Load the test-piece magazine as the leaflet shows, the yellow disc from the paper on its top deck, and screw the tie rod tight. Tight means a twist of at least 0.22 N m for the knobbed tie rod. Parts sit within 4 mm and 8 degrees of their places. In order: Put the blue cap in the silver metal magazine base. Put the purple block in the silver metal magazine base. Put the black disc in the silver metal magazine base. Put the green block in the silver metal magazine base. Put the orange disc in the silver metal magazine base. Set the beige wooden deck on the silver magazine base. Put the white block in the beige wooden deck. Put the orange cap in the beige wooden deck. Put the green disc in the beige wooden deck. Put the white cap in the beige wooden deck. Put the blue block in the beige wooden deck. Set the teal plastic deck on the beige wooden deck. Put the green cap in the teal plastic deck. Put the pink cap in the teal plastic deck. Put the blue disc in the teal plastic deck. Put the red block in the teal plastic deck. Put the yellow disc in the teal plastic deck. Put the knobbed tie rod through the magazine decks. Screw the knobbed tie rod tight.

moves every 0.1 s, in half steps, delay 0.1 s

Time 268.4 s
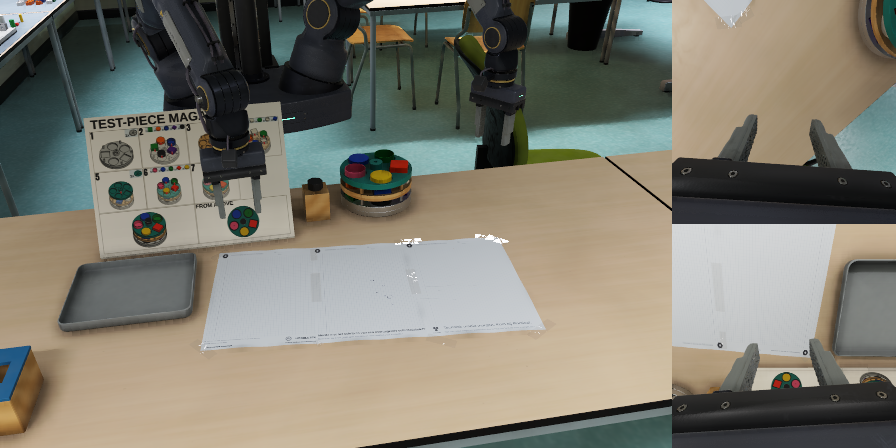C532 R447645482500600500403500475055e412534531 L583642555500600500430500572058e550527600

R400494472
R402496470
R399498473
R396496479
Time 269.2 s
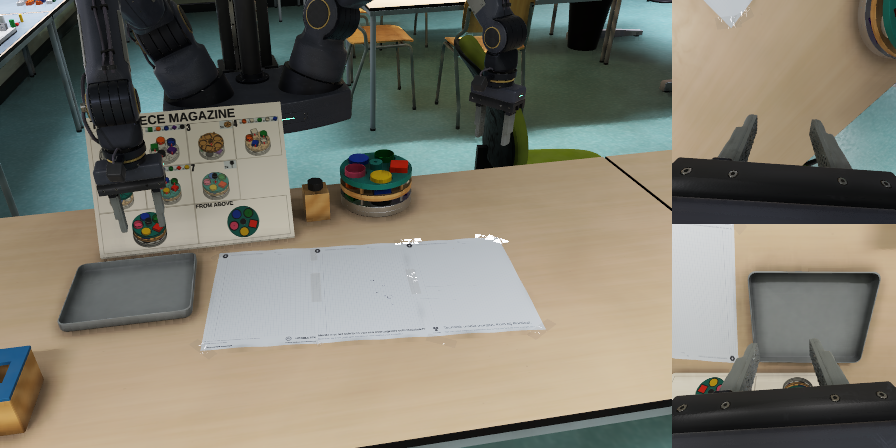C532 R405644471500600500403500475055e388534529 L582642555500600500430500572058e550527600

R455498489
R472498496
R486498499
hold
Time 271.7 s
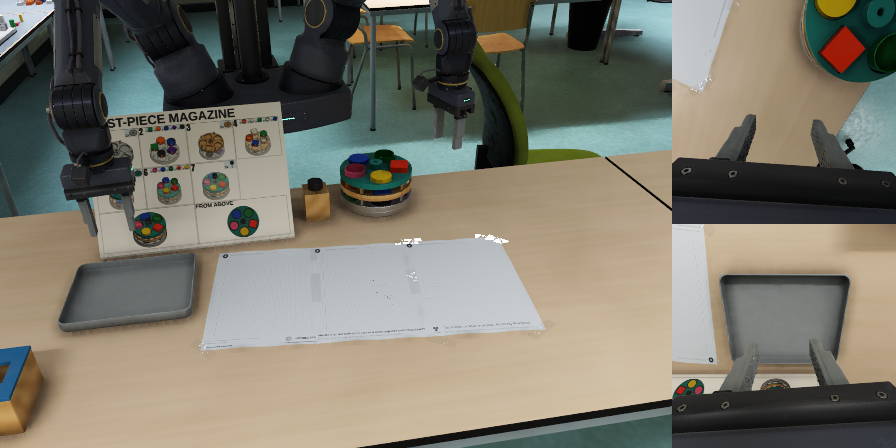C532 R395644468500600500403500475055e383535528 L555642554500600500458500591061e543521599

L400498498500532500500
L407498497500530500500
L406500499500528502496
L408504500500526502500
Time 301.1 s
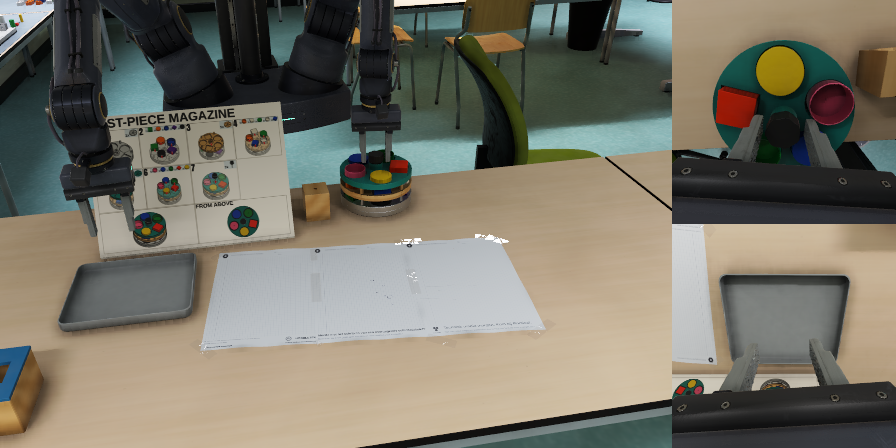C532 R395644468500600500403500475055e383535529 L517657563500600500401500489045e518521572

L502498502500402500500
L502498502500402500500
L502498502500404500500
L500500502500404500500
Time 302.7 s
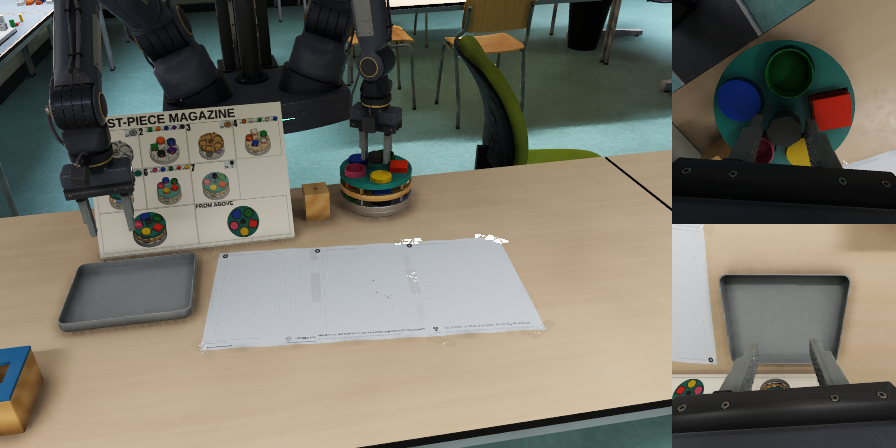C532 R395644468500600500403500475055e383535529 L517657562500600500592500461045e507521567

hold
L500500502500502500495
hold
hold
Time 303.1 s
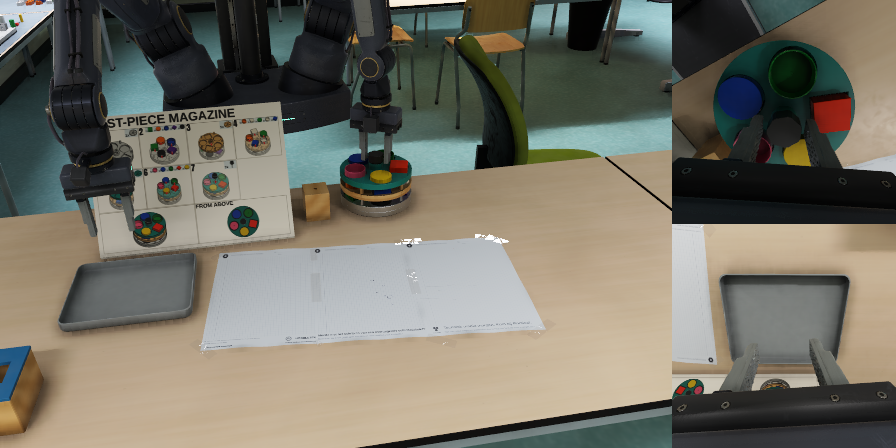C532 R395644468500600500403500475055e383535529 L517657562500600500593500464045e506521567

hold
L500498502498500500505
L500498502498500500505
L502500502500500500505
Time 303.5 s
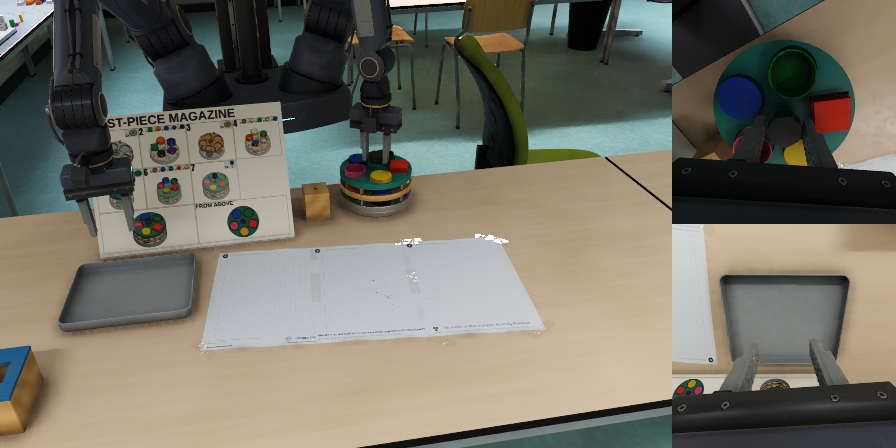C532 R395644468500600500403500475055e383535529 L517657562500600500593500463035e507521567

L500500502500500500505
hold
L500500502500500500505
L500500502500502500500
L500502502500516500500
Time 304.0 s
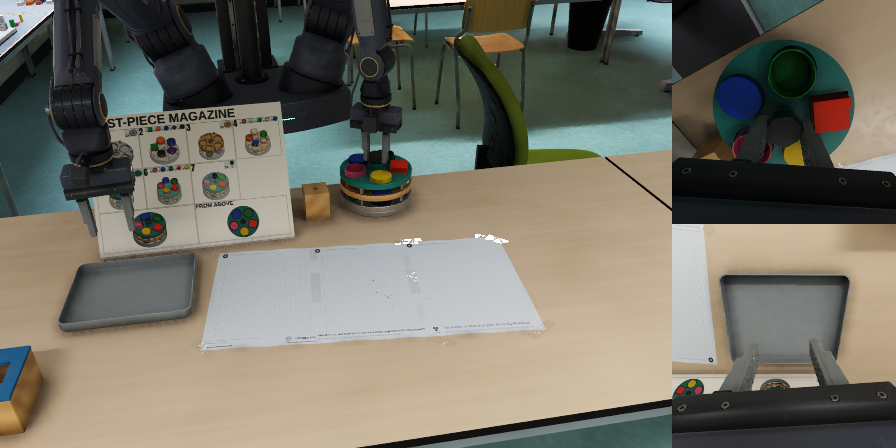C532 R395644468500600500403500475055e383535529 L517657562500600500593500464034e507521568

L500502502500532500500
L498502502500550500500
L498502502500566500500
L498502502500580500500
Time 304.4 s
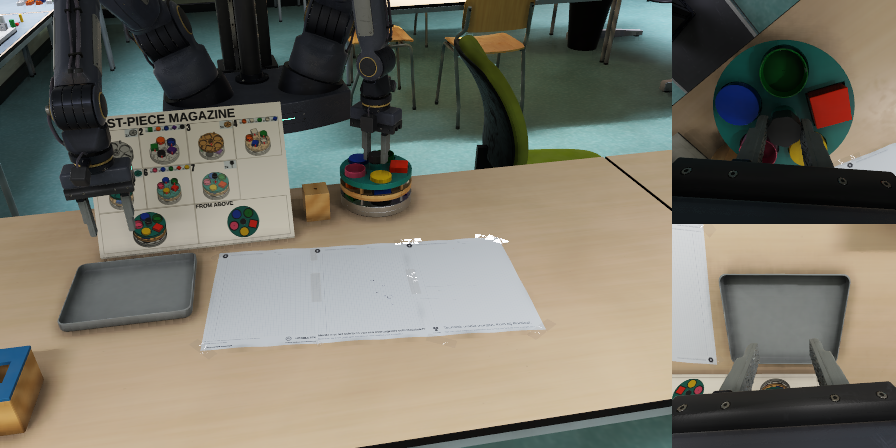C532 R395644468500600500403500475055e383535529 L517657562500600500583500444034e508521568

L498502502500590500500
L500502502500592500500
L500504502500592500500
L500504502500594500500
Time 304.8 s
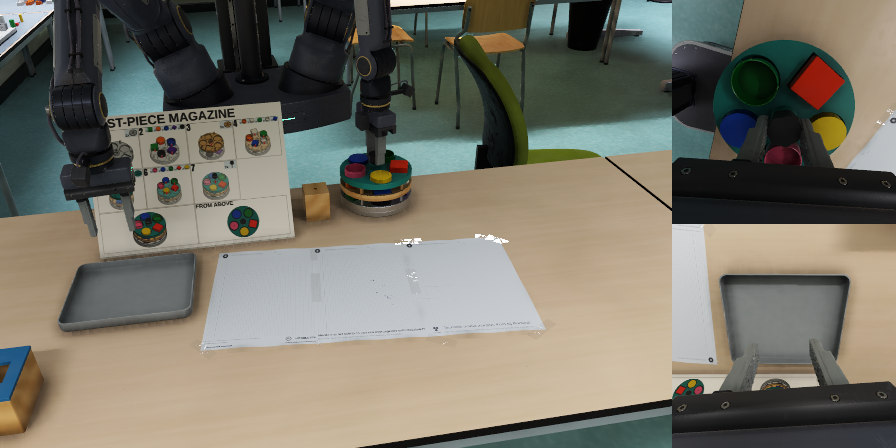C532 R395644468500600500403500475055e383535529 L517657563500600500535500406034e511520569

L500504502500592500500
L500502502500592500500
L500502502500592500500
L500502500500594500500
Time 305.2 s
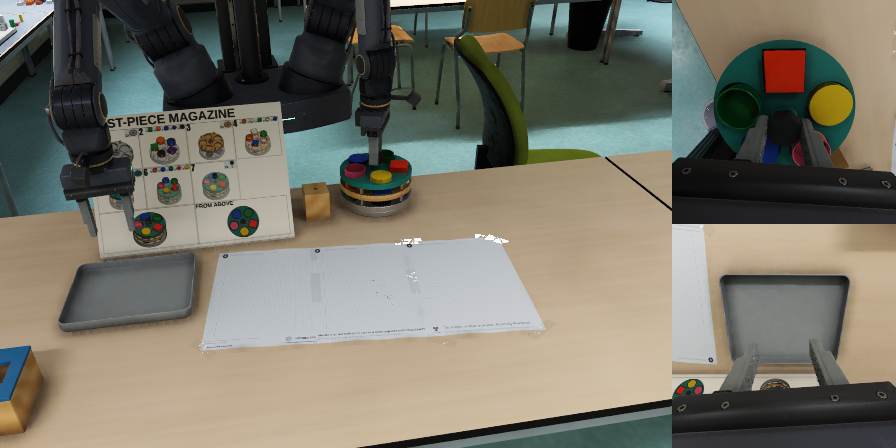C532 R395644468500600500403500475055e383535529 L517657563500600500468500405034e513520570

L500502500500592500500
L500502500500596500500
L500502500500592500500
L500502498500592500500
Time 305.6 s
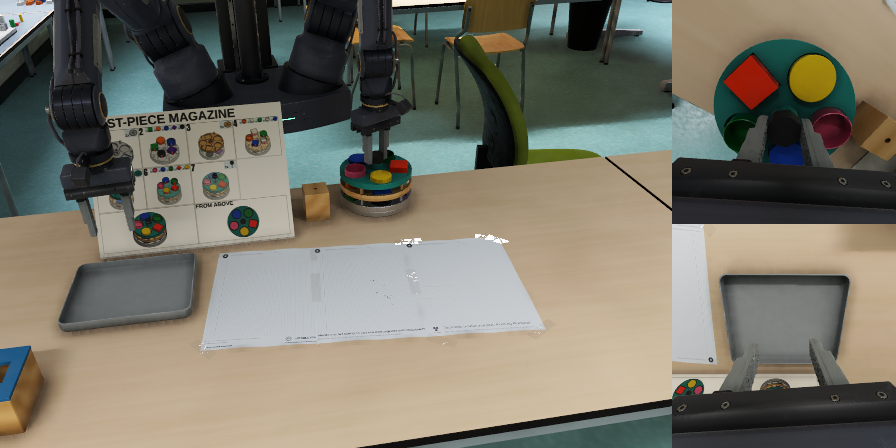C532 R395644468500600500403500475055e383535529 L517657563500600500415500447034e516520571

L498502498500592500500
L498502498500592500500
L500502498500592500500
L498502498500596500500
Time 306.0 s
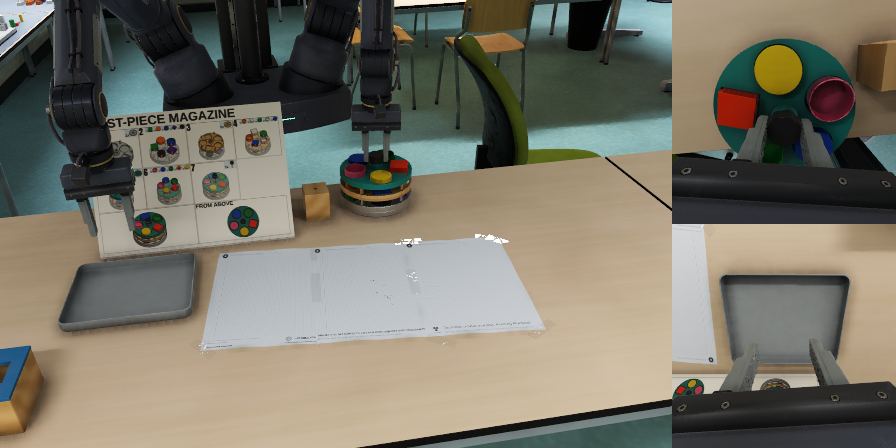C532 R395644468500600500403500475055e383535529 L517657563500600501401500512034e519521573

L498502498498594500500
L498502498498592500500e531508508
L498502498498592502500e536508511
L498500498500594502500
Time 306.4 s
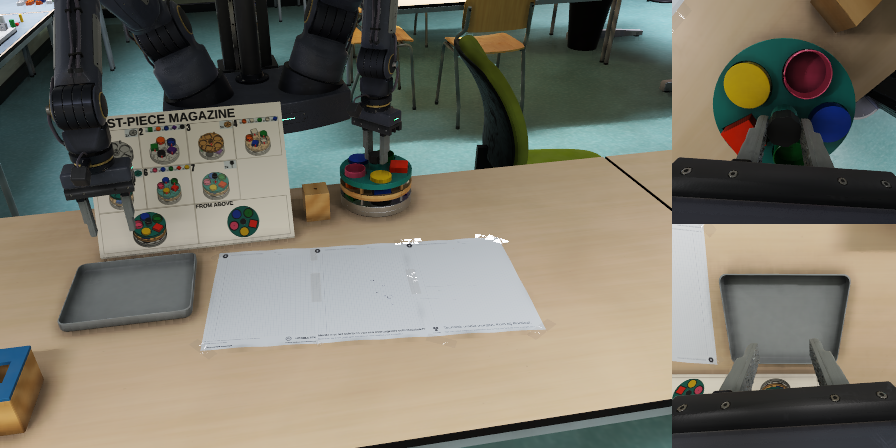C532 R395644468500600500403500475055e383535528 L518657563501600501431500572034e524521575

L498500498500596500500
L498500500498594500500
L496500499500592502500
L496502499500592502500
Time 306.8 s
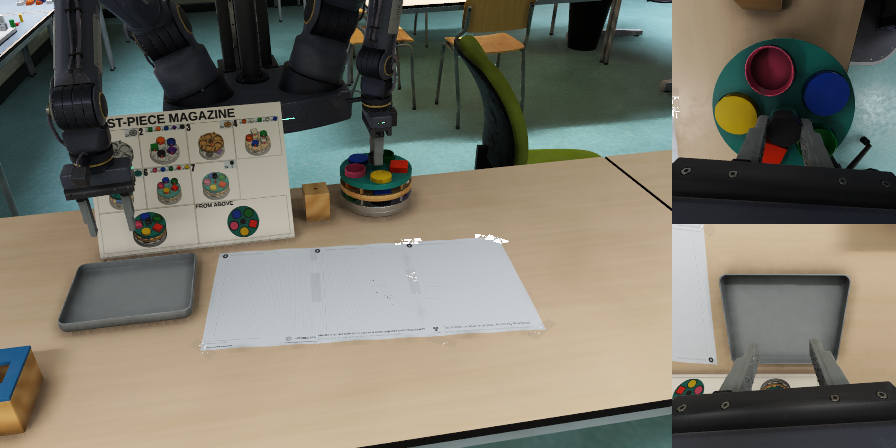C532 R395644468500600500403500475055e383535528 L518657562501600500493500600034e530523578

L496502501500594502500
L496502501500594502500
L496502501500592502500
L496502501500592502500
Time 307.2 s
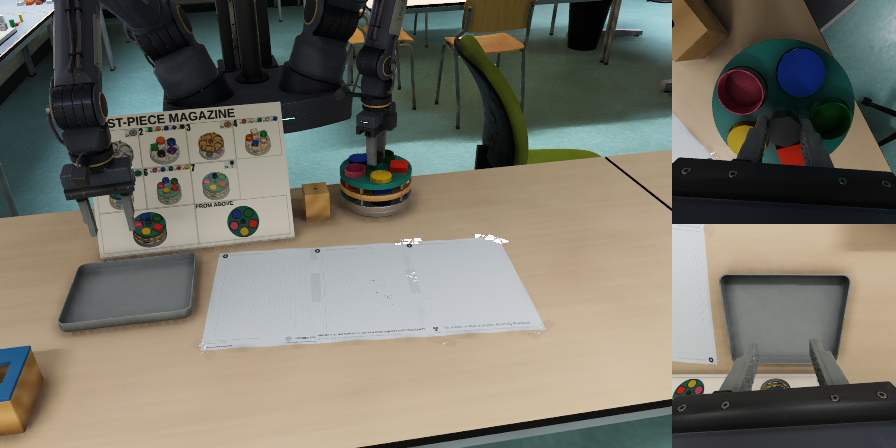C532 R395644468500600500403500475055e383535528 L517657562501600500557500582034e535524581

L496502501500594502500
L498502502500594502500
L498502502500592502500
L496502501500584502500
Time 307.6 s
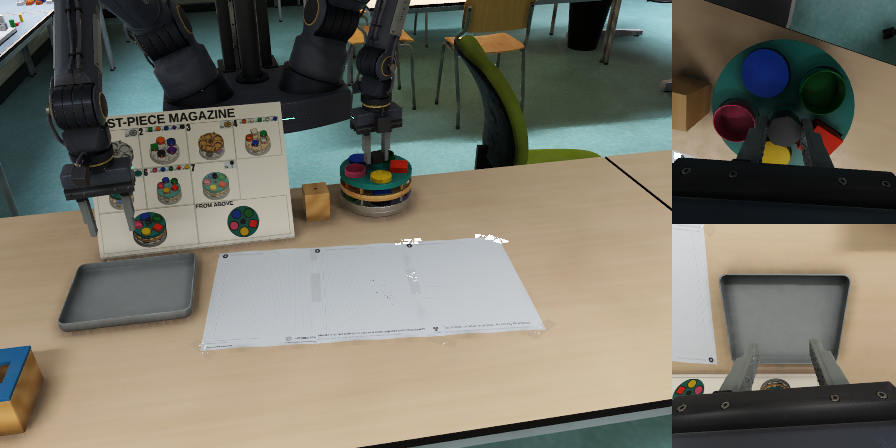C532 R395644468500600500403500475055e383535528 L517657562500600500596500528034e539526582

L495502503500576500500
L495502503500562500500
L497502504500544502500
L497502504500524502500
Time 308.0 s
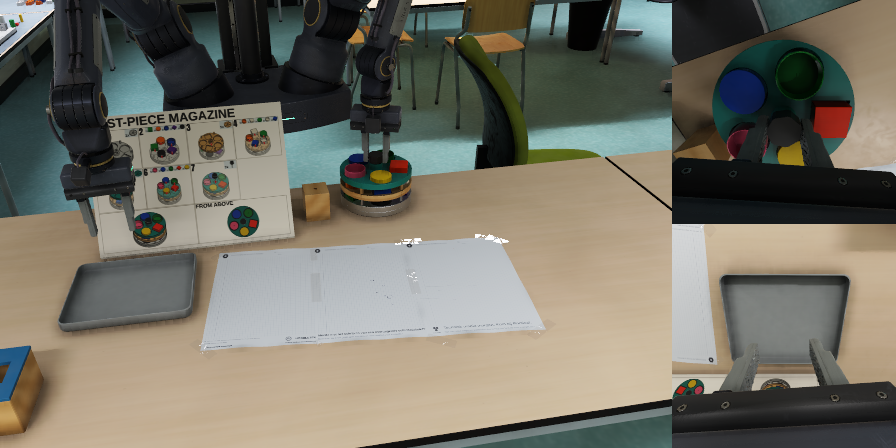C532 R395644468500600500403500475055e383535528 L517657562500600500596500473034e541527584

hold
hold
L497500504500500500514
L498500502500500500511
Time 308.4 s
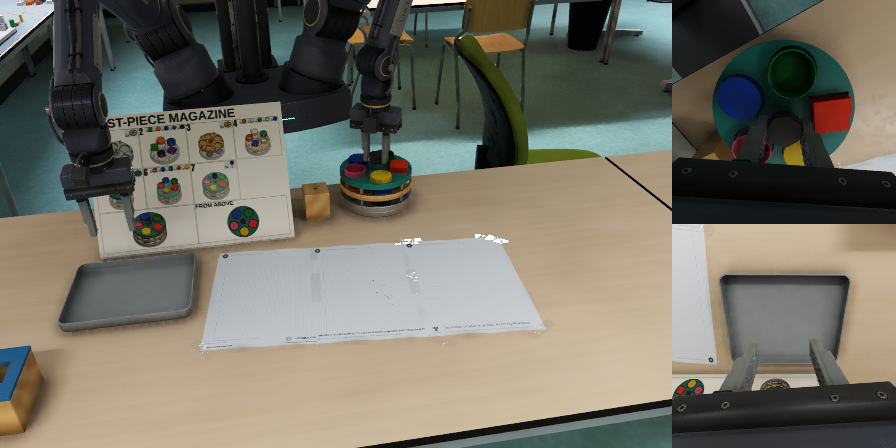C532 R395644468500600500403500475055e383535528 L517657562500600500593500464034e542527584

hold
L500498502
L502498502500498500500
L500500502500486500500
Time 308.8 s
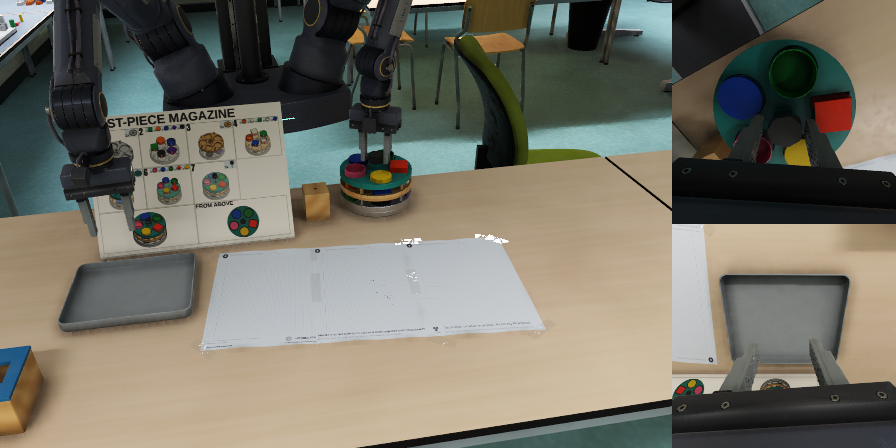C532 R395644468500600500403500475055e383535529 L516657562500600500593500464045e542527584

L500500502500470500500
L500500502500450500500
L500500502500434500500
L500498502500418500500
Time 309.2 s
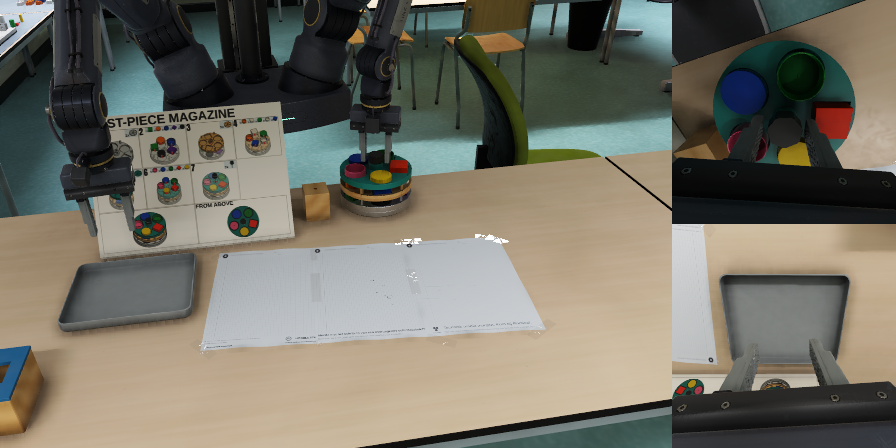C532 R395644468500600500403500475055e383535529 L517657562500600500599500484045e541527583

L500498502500408500500
L500498502500404500500
L500498502500402500500
L500498502500402500500
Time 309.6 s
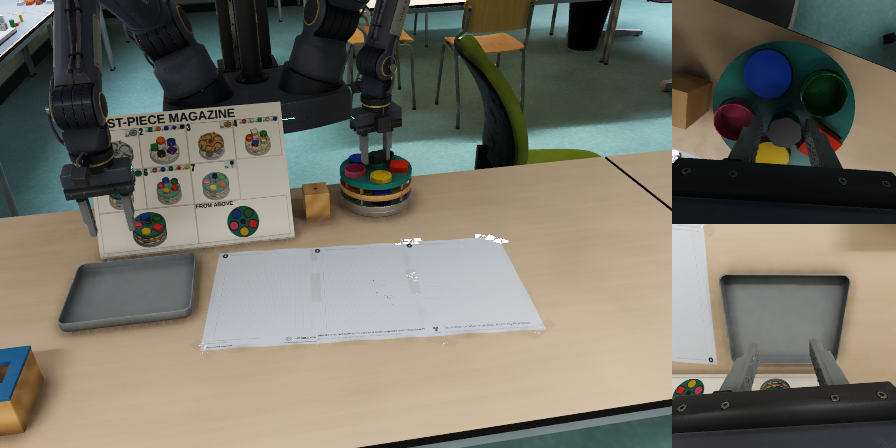C532 R395644468500600500403500475055e383535528 L517657562500600500588500548045e538526582

L500500502500402500500
L500500502500402500500
L500500502500400500500
L500500502500404498500
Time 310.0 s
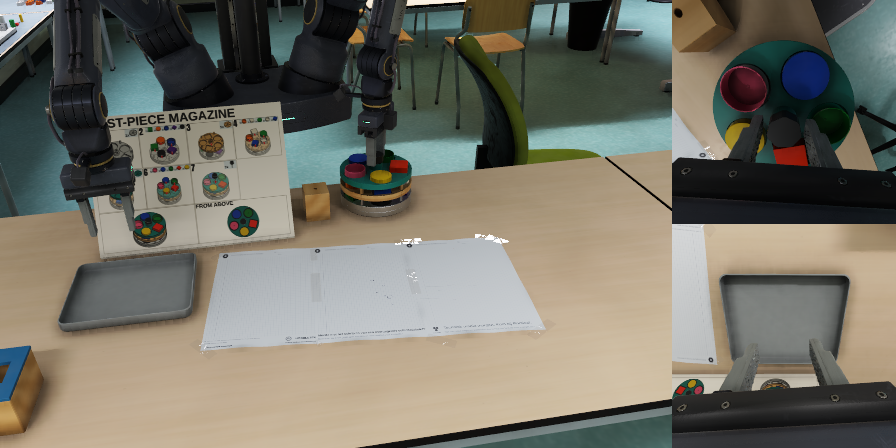C532 R395644468500600500403500475055e383535528 L517657562500600500541500591045e534524580

L500500502500402498500
L500500502500402500500
L500500502500400500500
L500500502500402500500
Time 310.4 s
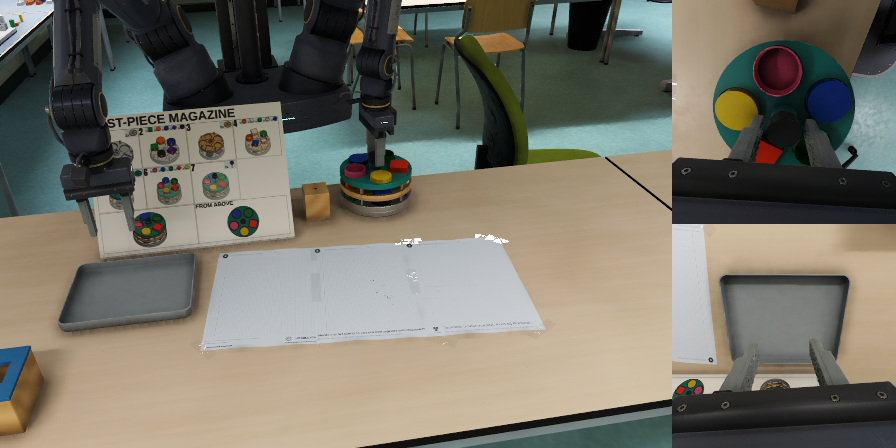C532 R395644468500600500403500475055e383535528 L517657562500600500462500592045e527522576

L500498502500402500500
L500500502500404500500
L500500502500404500500
L500500502500402500500
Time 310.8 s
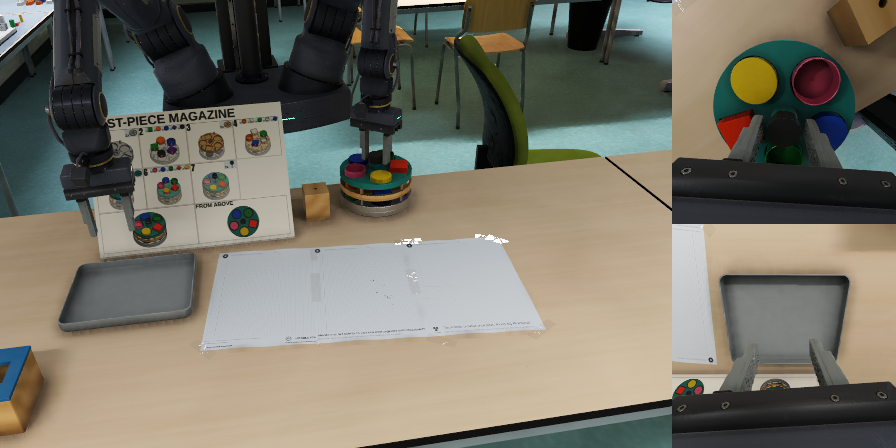C532 R395644468500600500403500475055e383535528 L517657562500600500410500543045e521521574

L502498502500404500500
L500498502500404500500
L500500502500404500500
L500500502500402500500
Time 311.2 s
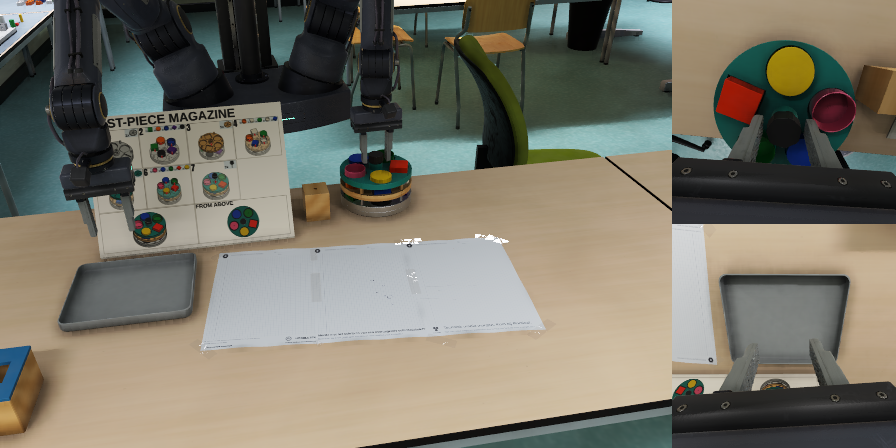C532 R395644468500600500403500475055e383535529 L517657563500600500404500472045e517521572

L500498502500400500500
L500498502500404500500
L500498502500404500500
L500500502500404500500
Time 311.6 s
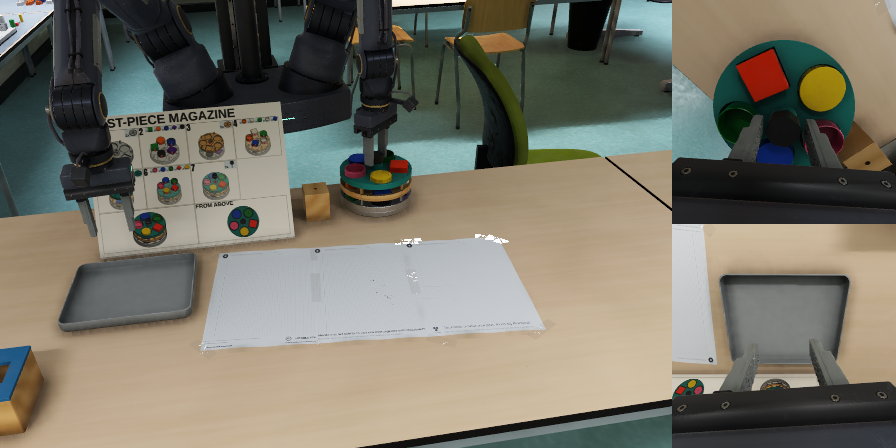C532 R395644468500600500403500475055e383535529 L517657563500600500448500415045e514520570

L500500502500404500500
L500500502500402500500
L500500502500404500500
L500498502500404500500
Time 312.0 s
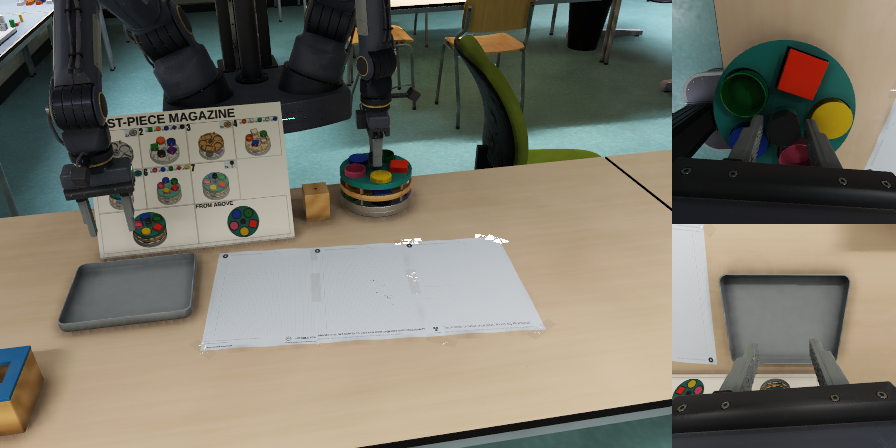C532 R395644468500600500403500475055e383535529 L517657563500600501518501402045e512521569

L500498502498406500500
L500500502498414500500
L499500504500428500500
L500498502500442500500
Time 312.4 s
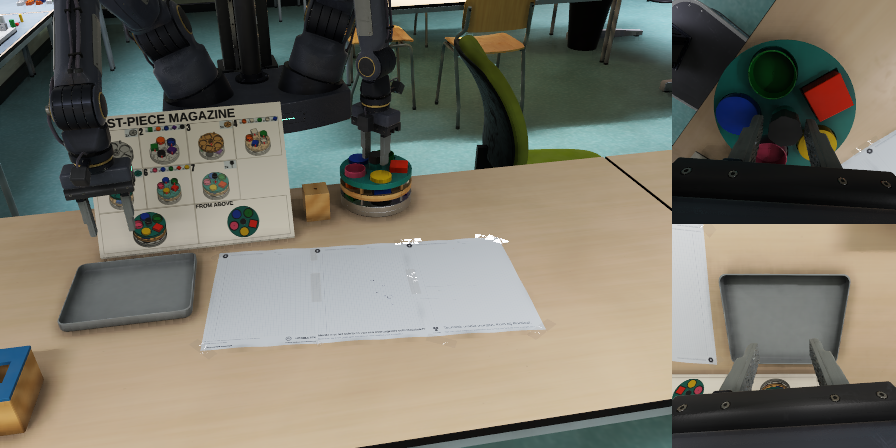C532 R395644468500600500403500475055e383535529 L516657562500600500577500436045e509521568

L500498502500460500500
L500500502500480500500
L502500502500494500500
hold
